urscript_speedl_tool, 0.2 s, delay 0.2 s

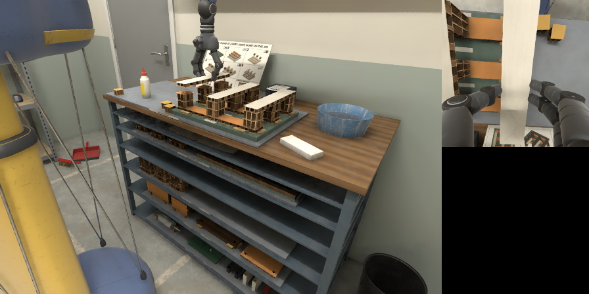R -59 233 1141, -1 100 0, -78 -1 63, 50, tips 0 -37 176, 15 36 178, -15 36 177. Base. Camera 1267, 0 46 89, 100 -1 0

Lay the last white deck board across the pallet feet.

speedl(in_tool([-0.001, -0.001, 0.000, 0.00, 0.00, 0.00]), a=5)
rq_move(196)
set_thumb([0.000, 0.000, 0.000])
set_index([0.000, 0.000, 0.000])
set_middle([0.000, 0.000, 0.000])
set_base([0.000, 0.000, 0.00])
